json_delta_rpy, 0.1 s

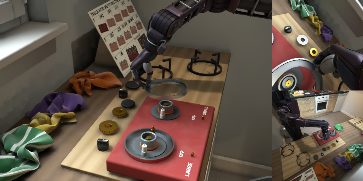R 636 -148 134, -22 12 -97, 86 -44 -25, 0, tips 14 33 104, 19 44 105, 7 43 105, -9 36 47, -18 35 43. Base. Camera 892 656 586, -24 -84 -49, -96 27 0

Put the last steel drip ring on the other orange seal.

{"arm": {"position": {"x": 2.4, "y": 4.7, "z": -3.5}}}
